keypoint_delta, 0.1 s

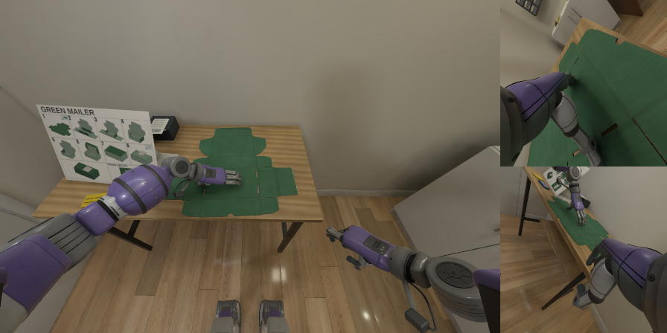R 251 516 106, -9 99 11, -61 -14 78, 28, tips 16 17 107, 16 77 107, 6 44 74, -10 40 66. L -128 599 375, -1 94 34, -100 0 -4, 96, tips 15 37 106, 20 -130 106, 4 -130 108, -13 -131 104. Base. Head 0 52. Camera 1398, 0 79 62, 100 0 0

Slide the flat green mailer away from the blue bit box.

R500500500497499504503500497t500500500i500500500m500500500r500500501 L527503485500500501500500499t501500500i503501502m500500500r500500500 E500500
